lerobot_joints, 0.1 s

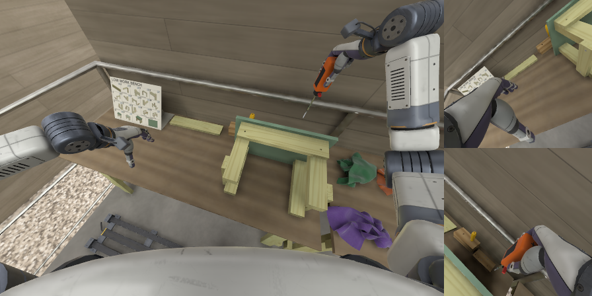R joints 61 43 -18 90 47 -93 19, 652 -369 522, 13 8 -99, 99 -6 13, 37, tips 15 19 128, 21 71 128, 2 70 130, -10 43 56, -22 42 51. L joints 75 83 -81 132 61 -57 42, 450 291 353, 0 0 -100, -97 25 0, 96, tips 15 12 123, 21 -106 124, 4 -107 125, -13 -107 121, -28 -104 102. Torso joints 841. Base. Head 0 52. Camera 126 0 786, 62 0 -79, 0 -100 0
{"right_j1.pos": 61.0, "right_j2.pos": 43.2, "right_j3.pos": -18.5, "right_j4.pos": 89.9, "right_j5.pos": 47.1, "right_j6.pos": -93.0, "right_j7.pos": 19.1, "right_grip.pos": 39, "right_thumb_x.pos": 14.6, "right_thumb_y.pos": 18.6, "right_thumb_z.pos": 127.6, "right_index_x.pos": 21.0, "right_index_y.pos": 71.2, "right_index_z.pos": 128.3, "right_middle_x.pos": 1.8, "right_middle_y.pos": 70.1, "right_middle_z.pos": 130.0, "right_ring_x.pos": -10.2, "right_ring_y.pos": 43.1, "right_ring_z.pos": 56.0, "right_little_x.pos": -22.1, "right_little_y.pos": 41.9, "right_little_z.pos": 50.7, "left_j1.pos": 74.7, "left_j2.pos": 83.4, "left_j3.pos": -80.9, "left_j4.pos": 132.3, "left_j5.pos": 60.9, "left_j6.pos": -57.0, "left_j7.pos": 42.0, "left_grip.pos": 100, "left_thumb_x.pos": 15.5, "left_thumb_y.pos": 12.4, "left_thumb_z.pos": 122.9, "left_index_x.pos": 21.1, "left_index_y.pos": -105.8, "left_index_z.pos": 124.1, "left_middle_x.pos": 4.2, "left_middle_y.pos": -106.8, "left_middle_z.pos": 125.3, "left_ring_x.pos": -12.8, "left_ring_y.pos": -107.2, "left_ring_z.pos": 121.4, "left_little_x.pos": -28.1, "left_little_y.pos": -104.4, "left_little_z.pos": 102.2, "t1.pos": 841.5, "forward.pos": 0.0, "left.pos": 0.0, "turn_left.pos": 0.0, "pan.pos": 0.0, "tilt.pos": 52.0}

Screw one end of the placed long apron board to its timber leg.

{"right_j1.pos": 53.6, "right_j2.pos": 49.9, "right_j3.pos": -11.3, "right_j4.pos": 99.7, "right_j5.pos": 55.5, "right_j6.pos": -94.9, "right_j7.pos": 17.1, "right_grip.pos": 23, "right_thumb_x.pos": 14.8, "right_thumb_y.pos": 35.7, "right_thumb_z.pos": 125.1, "right_index_x.pos": 21.2, "right_index_y.pos": 62.5, "right_index_z.pos": 126.5, "right_middle_x.pos": 2.8, "right_middle_y.pos": 60.1, "right_middle_z.pos": 126.8, "right_ring_x.pos": -10.4, "right_ring_y.pos": 43.4, "right_ring_z.pos": 55.9, "right_little_x.pos": -21.4, "right_little_y.pos": 41.2, "right_little_z.pos": 50.9, "left_j1.pos": 74.7, "left_j2.pos": 83.5, "left_j3.pos": -80.9, "left_j4.pos": 132.5, "left_j5.pos": 60.8, "left_j6.pos": -57.1, "left_j7.pos": 42.0, "left_grip.pos": 99, "left_thumb_x.pos": 15.0, "left_thumb_y.pos": 13.0, "left_thumb_z.pos": 122.2, "left_index_x.pos": 21.0, "left_index_y.pos": -105.9, "left_index_z.pos": 124.1, "left_middle_x.pos": 4.1, "left_middle_y.pos": -107.1, "left_middle_z.pos": 125.0, "left_ring_x.pos": -12.8, "left_ring_y.pos": -107.2, "left_ring_z.pos": 121.5, "left_little_x.pos": -28.0, "left_little_y.pos": -104.7, "left_little_z.pos": 101.9, "t1.pos": 841.6, "forward.pos": 0.1, "left.pos": 0.1, "turn_left.pos": 0.0, "pan.pos": -0.2, "tilt.pos": 52.0}
